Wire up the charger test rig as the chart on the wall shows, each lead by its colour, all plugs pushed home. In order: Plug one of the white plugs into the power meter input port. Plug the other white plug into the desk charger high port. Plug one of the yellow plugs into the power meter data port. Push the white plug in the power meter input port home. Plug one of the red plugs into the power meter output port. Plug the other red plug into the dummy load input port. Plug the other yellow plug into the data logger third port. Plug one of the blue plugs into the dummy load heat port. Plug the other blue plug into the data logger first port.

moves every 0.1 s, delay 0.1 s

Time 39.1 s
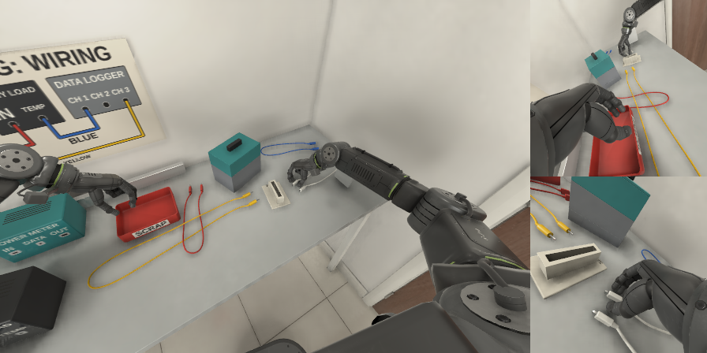C546 R528643381487598486431500572021t513522605i520556605m505556605r491534555l482533548e588589307 L411608326518597482429500430024t513479604i520442605m505442605r492466555l482467550e379569246 E482546

Rl501500501
Rl501500501
Rl501500501
Rl500500502
R501500499500498500500
R501500500500496500500
R501500501500494501500
R501500501500494501500
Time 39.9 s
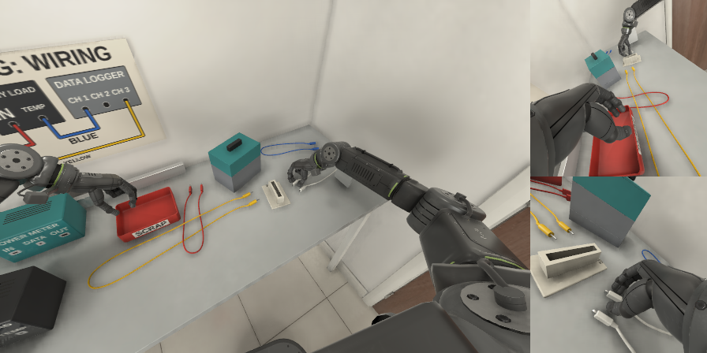C546 R528643381487598486429500571021t513522605i520556605m505556605r491534556l482533550e588589307 L411608326518597482429500430024t513479604i520442605m505442605r492466555l482467550e379569246 E482546

R501500501500495500500
R501500501500496500500
hold
hold
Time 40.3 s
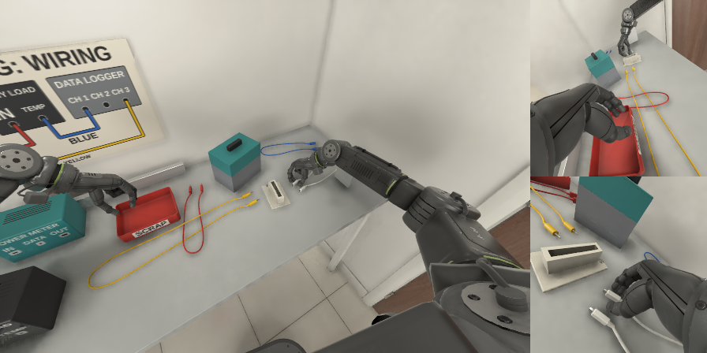C546 R529643382487598485425500566021t513522605i520556605m505555605r491534556l482533550e586589308 L411608326518597482429500430024t513479604i520442605m505442605r492466555l482467550e379569246 E482546

R500500499
Rt500506500i500494500m500496501
hold
Rt500506500i500494500m500495500
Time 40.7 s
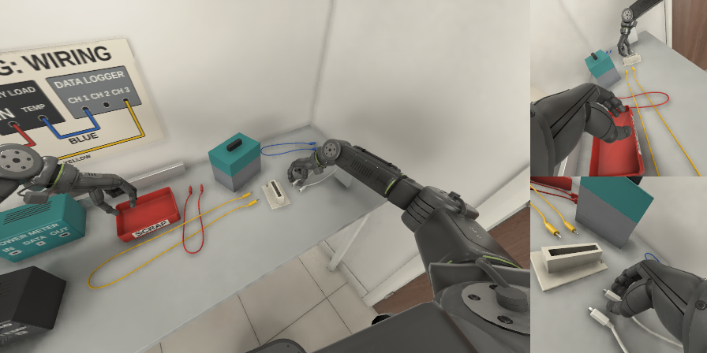C546 R528643382487598485424500565016t513525605i520553606m505554605r491534556l482533550e586589308 L411608326518597482429500430024t513479604i520442605m505442605r492466555l482467550e379569246 E482546

Rt500506500i500494500m500494500
Rt500505500i500494500m500494500
Rt500506500i500494500m500495500
Rt500505498i499497499m500499499
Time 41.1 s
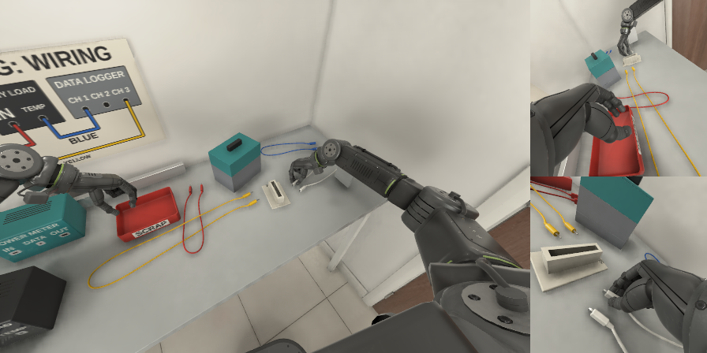C546 R528643382487598485424500565005t513530606i520547606m505548606r491534556l482533550e586589308 L411608326518597482429500430024t513479604i520442605m505442605r492466555l482467550e379569246 E482546

Rt501514495i498494497m499496497r500500498l501500498
Rt502521491i498490495m499492495
Rt503522490i498489495m499491495r500500497
Ri498488495m500490496l501500498
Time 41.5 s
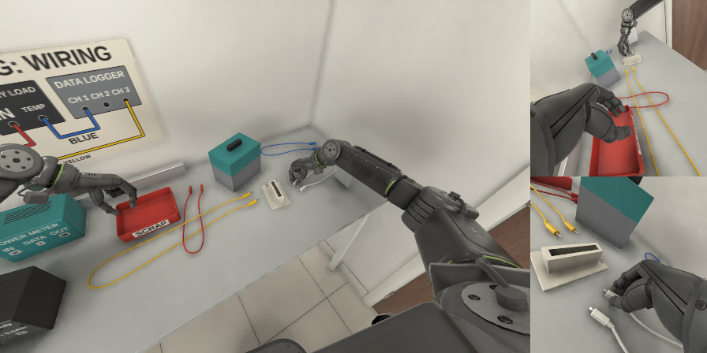C546 R528643382487598485424500565003t512532604i520547606m505548605r491534554l482533548e586589308 L411608326518597482429500430024t513479604i520442605m505442605r492466555l482467550e379569246 E482546

Rt503521491r500500498
Rr500500498l500500498
Rr500500498l500500498
hold
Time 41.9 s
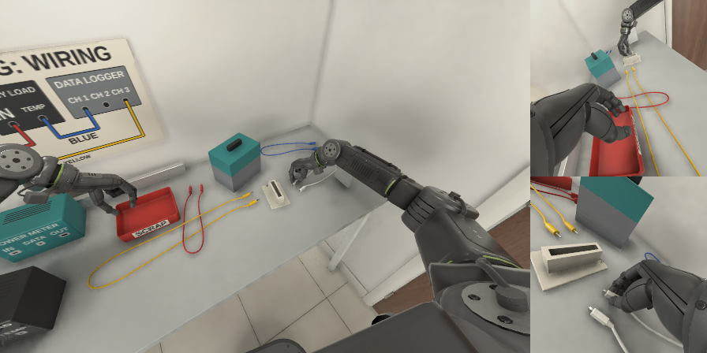C546 R528643382487598485424500565002t512532604i521546605m506547605r492534551l482533546e586589308 L411608326518597482429500430024t513479604i520442605m505442605r492466555l482467550e379569246 E482546

Rr500500498l500500498
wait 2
R500495499r500501498l500501499 L504499502501500500500
R500489499 L508497506503500499500t500499500i500501500m500501500
R499479498499501500500t503518493i497491497m498491496 L518494514505500499500
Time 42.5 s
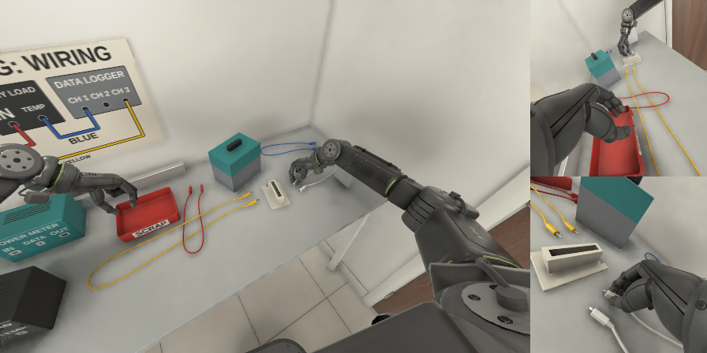C546 R529643381487598485424500565002t512532604i521546605m506548605r492534548l482534544e586589308 L412608327518597482429500430024t513479604i520442605m505442605r492466555l482467550e379569246 E482546

R498469495498502499500t503515494i497492497m498493496r500501499l500501499 L527490522508500498500m501500500
R496459486495506498500 L535485530510500498500i500501500m500501500
R494451477493510498500t503517493i497490496m499492496 L539481536512500497500m500499500
R493447470490513498500t503520492m500492496r500501499 L542479539513500497500t500495499i500502499m500502499
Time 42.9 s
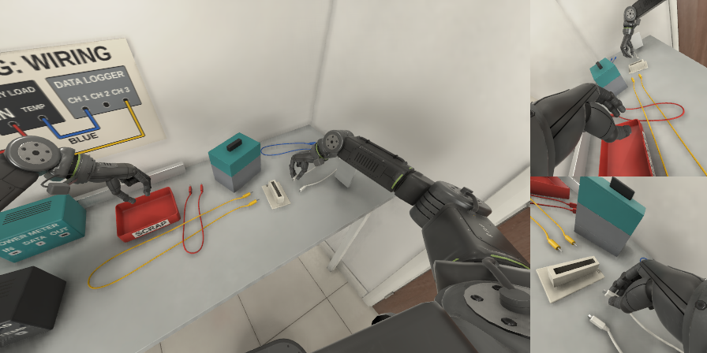C546 R528632379488598482427503568003t513531605i520546606m505547605r492535547l482535543e589586308 L421604335519598491429507430022t513478604i520444605m505443605r492466555l482467550e381570250 E482546

R492445467489514497500t504522491i497489495m500491496 L543479540514500496500t500498500i500502500m500502500e519500531
R491447467488514497500e511477501 L543480541514500496500t500494499i499503500m500503500
R489449467488515497500i498488495e507477504 L542480541514500496500t500500501i500500501m500501501
R486455466488515497500t503521491e504476506 L542481542514500497500t500497500i500501500m500501500
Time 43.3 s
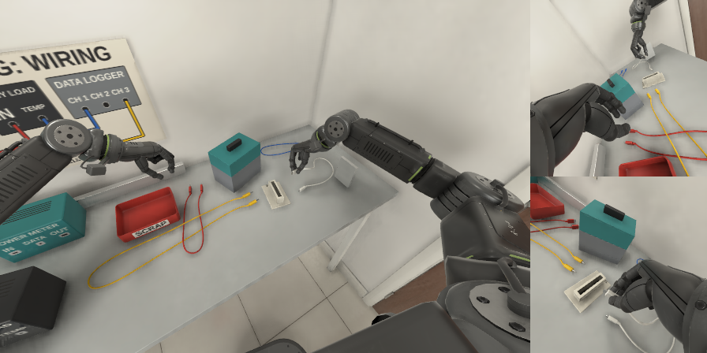C546 R524612367487595472441516579002t513532604i519547606m505547605r492536547l482535543e596576307 L437597351524597507429522433016t513474604i520446605m505445605r492466555l482467550e389570263 E482546

R484461465487515497500e501474508 L543481542515500497500t500491497i500505498m500505498r500500498l501500498
R480468464487516497500e497474510 L540483538514500497500t500501500i500501500m500501500r499500500l501500500
R476474464487516496500e494476511 L535486532512499497500r500500501
R472481463486517496500e490477513 L526489523509499498500r500500501l500500501
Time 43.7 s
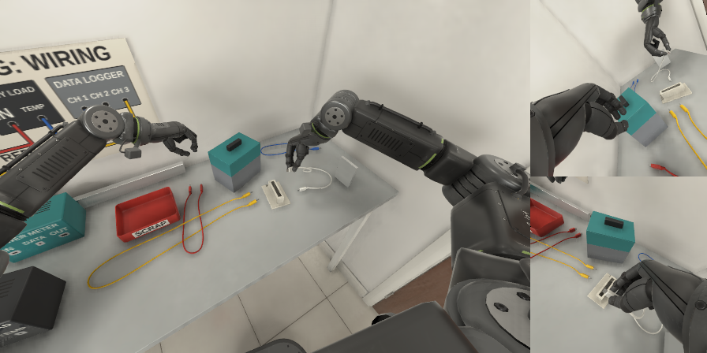C546 R519602356485592463455527585002t513532604i520547606m505547605r492536547l482535543e597570309 L449592364527594520430533437011t513471603i520448605m505448605r491466555l482467549e396570271 E482546

R469486462486517496500e486477515 L517492515506499498500
R466492462486517496500e483478516 L509495507504500499500
R464495461486517496500e479481517
R462497461486517496500e475480518
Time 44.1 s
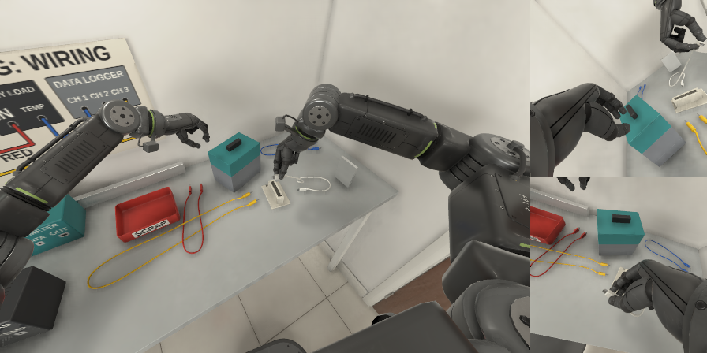C546 R509597344480586452474543587002t513532604i520547606m505547605r492536547l482535543e593562313 L455589369529592526431539439016t513475604i520447605m505447605r492466555l482467550e401570276 E482546

R462497461486518496500e472478518 Le501500501
R462497460486518496500e470475517 Le501500501
R462497459486518496500e469475516
R463496458487517496500e467471514
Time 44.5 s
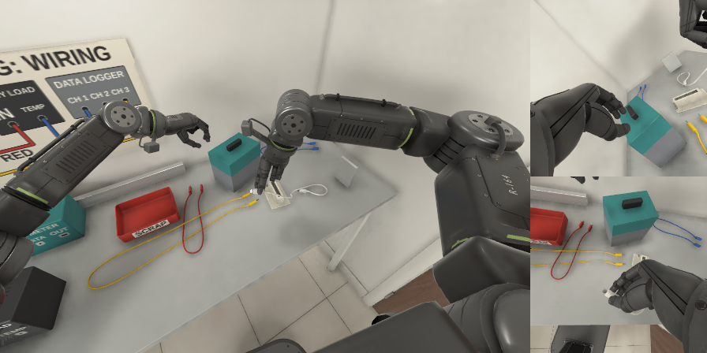C546 R494596328472577443497559581002t513532604i520547606m505547605r492536547l482535543e582552320 L455589370529592526431539439016t513475604i520447605m505447605r492466555l482467550e402569276 E482546

R465495458487517496500e465470512
R465494459487518496500e463469510
R465494460486518496500e461469508
R464495461486518497500e461473506
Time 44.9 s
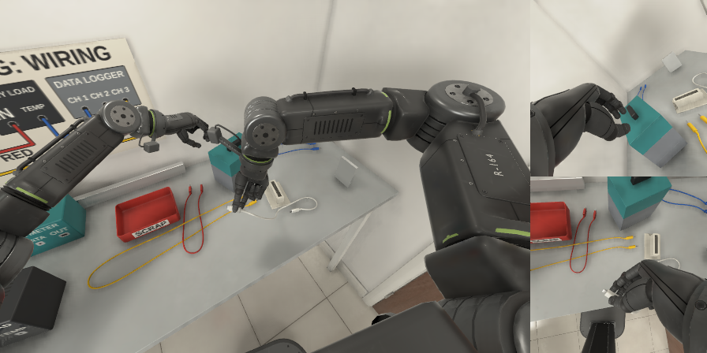C546 R482595314463569438516570569002t513532604i520547606m505547605r492536547l482535543e569542324 L455590370529592526431539439016t513475604i520447605m505447605r492466555l482467550e402570276 E482546

R465497462486517497500e461482505
R468498464488516497500t502520492m499490495e464490504
R472499468489514497500e467495503
R479499475492511498500e475498502
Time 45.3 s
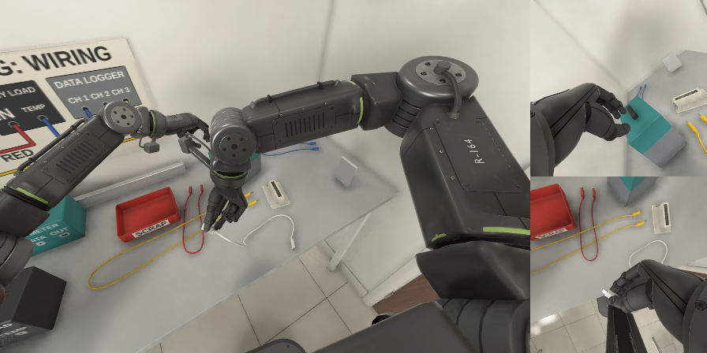C546 R472594303455563437529578556003t513532605i520547606m505547605r492536547l482535543e560537325 L455590370529592526431539439016t513475604i520447605m505447605r492466555l482467550e402570276 E482546

R486499482494507499500e485502502
Rt502518493i498490496m500492496
R498500495t501515495i498491497m500493497
R500500498m500493496
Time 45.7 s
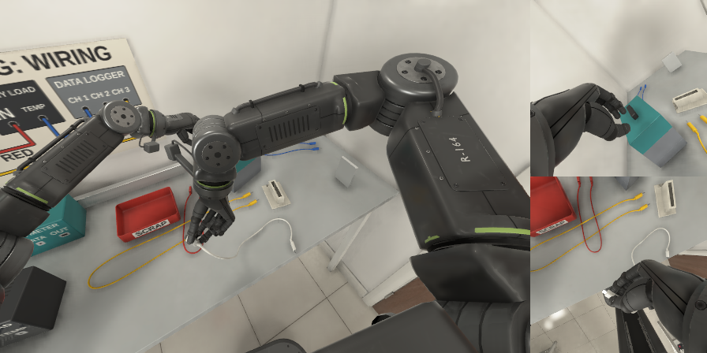C546 R467594298451559436535580548003t513531605i520547606m505547605r492536547l482535543e553536325 L455589370529592526431539439016t513475604i520447605m505447605r492466555l482467550e402569276 E482546

hold
Rt502515494
hold
hold
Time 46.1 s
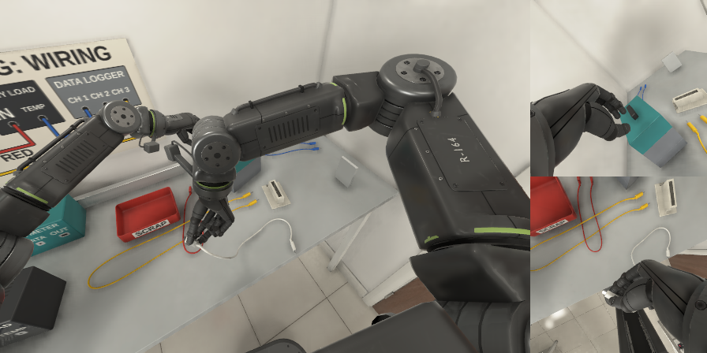C546 R467594298451559436535581548003t512531605i520546606m506547605r492536547l482535543e553537326 L455589370529592526431539439016t513475604i520447605m505447605r492466555l482467550e402570276 E482546

hold
B500505501
B500513504
B500522507
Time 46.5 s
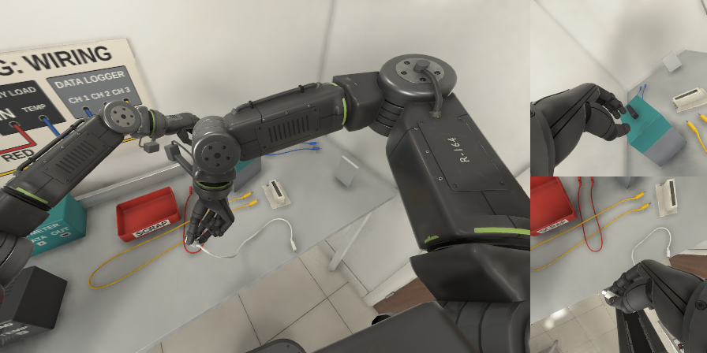C546 R466594298450559436534581548003t512531605i520546606m506547605r492536547l482535543e552537325 L455589369528592526431539439016t513475604i520447605m505447605r492466555l482467550e401569276 E482546

B500531509
B499540512
B499548514
B499554516
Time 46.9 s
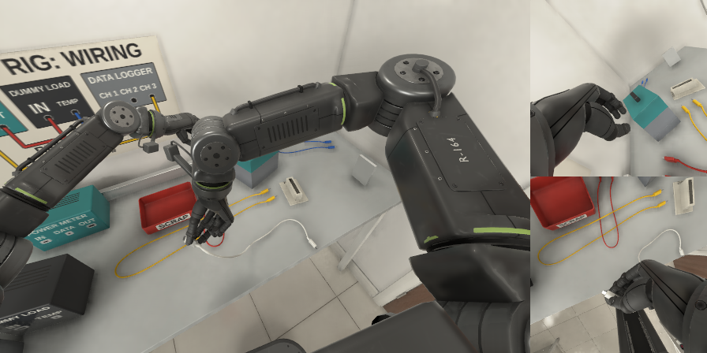C546 R466594297450559436534581548003t512531605i520546606m506547605r492536547l482535543e552537325 L455589369529592526431539439016t513475604i520447605m505447605r492466555l482467550e401570276 E482546

B499559517
B498563519
B498566520
B498568520
